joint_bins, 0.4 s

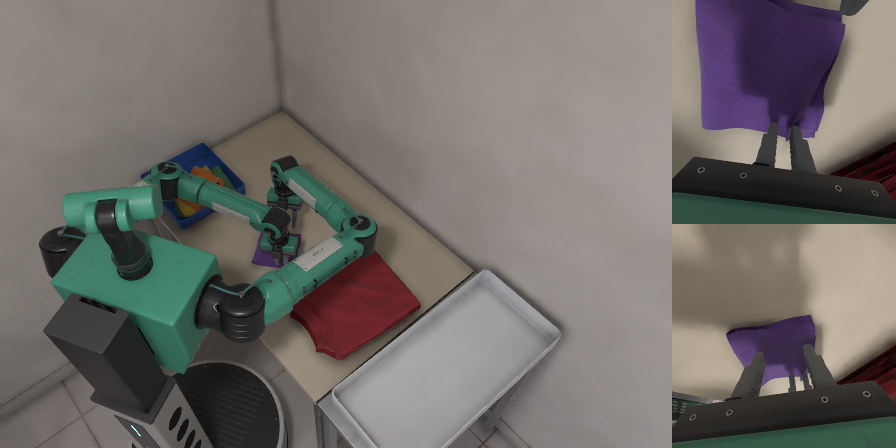R joints 80 28 -90 88 -86 96 50, 571 -123 75, -29 -5 -96, 19 -98 0, 50. L joints 75 -3 -96 90 -106 85 -75, 451 -159 27, 0 0 -100, 18 -98 0, 16. Torso joints 639. Base. Camera -449 -680 1543, 58 21 -79, 34 -94 0

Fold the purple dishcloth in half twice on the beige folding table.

128 128 128 128 128 128 128 115 128 125 128 124 129 128 127 17 128 128 128 128
